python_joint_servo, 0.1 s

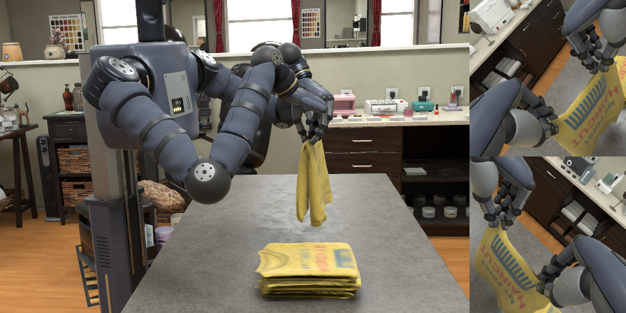R joints 52 15 -39 120 45 -103 37, 470 0 304, -5 14 -99, 85 52 3, 0, tips 15 37 124, 20 51 126, 5 52 127, -13 47 121, -28 49 109. L joints 49 38 -33 132 54 -100 47, 456 123 305, -2 -14 -99, -95 31 -3, 0, tips 16 -40 125, 22 -54 127, 4 -53 127, -12 -47 122, -28 -49 109. Torso joints 755. Base. Camera 754 -1181 543, -37 90 -23, 93 37 -4
right.servo_j([0.908, 0.270, -0.689, 2.099, 0.783, -1.790, 0.645])
right.gripper.move(0.000)
right.move_thumb(0.015, 0.037, 0.124)
right.move_index(0.020, 0.051, 0.126)
right.move_middle(0.005, 0.052, 0.127)
right.move_ring(-0.013, 0.047, 0.121)
right.move_little(-0.028, 0.049, 0.109)
left.servo_j([0.856, 0.668, -0.573, 2.304, 0.948, -1.743, 0.812])
left.gripper.move(0.000)
left.move_thumb(0.016, -0.040, 0.125)
left.move_index(0.022, -0.054, 0.127)
left.move_middle(0.004, -0.053, 0.127)
left.move_ring(-0.012, -0.047, 0.122)
left.move_little(-0.028, -0.049, 0.109)
torso.move(0.755)
base.move(0.000, 0.000, 0.000)

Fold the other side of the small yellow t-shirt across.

right.servo_j([0.910, 0.268, -0.689, 2.099, 0.783, -1.792, 0.646])
right.move_thumb(0.019, 0.068, 0.110)
right.move_index(0.019, 0.032, 0.117)
right.move_middle(0.005, 0.041, 0.121)
right.move_ring(-0.013, 0.047, 0.122)
left.servo_j([0.855, 0.669, -0.573, 2.305, 0.948, -1.743, 0.812])
left.move_thumb(0.017, -0.057, 0.118)
left.move_index(0.020, -0.043, 0.123)
left.move_middle(0.005, -0.046, 0.123)
base.move(0.000, 0.000, -0.093)
